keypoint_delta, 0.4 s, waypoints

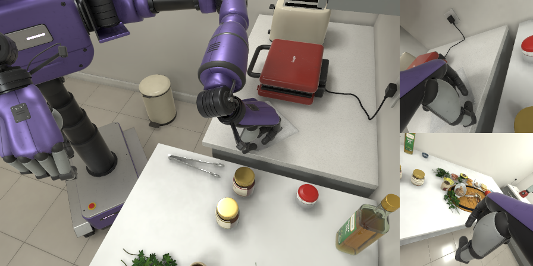R -410 624 413, 0 100 0, 42 0 -91, 18, tips 29 51 196, 29 113 198, 11 76 130, -18 70 116, -37 68 105. L 158 839 607, 3 100 3, -88 4 -48, 7, tips 29 -58 195, 31 -106 198, 11 -76 130, -17 -70 116, -37 -68 105. Camera 1754, -6 78 63, 100 7 0

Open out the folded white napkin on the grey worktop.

R501501500499499504503499496t500500500i500499500m500500500r500500500l501500500 L502500500506500504494500497t500495500i500508500m501500500r500501499l500501500
